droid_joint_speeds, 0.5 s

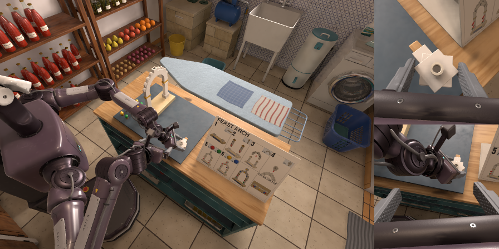R joints 59 104 -21 138 -61 25 -67, 411 -255 281, 58 41 -70, 57 -82 0, 110. L joints 87 -9 -87 69 -62 -33 -47, 570 -224 89, 57 -32 -76, -43 -90 5, 64. Torso joints 689. Base. Camera 254 -610 968, 39 44 -81, 80 -60 6

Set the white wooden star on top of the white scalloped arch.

[0.01, 0.01, -0.02, 0.00, 0.01, 0.01, 0.00, 0.00, -0.06, 0.57, 0.35, 0.42, 0.05, 0.15, 0.26, 0.51, 0.000, 0.000, 0.000, 0.000]
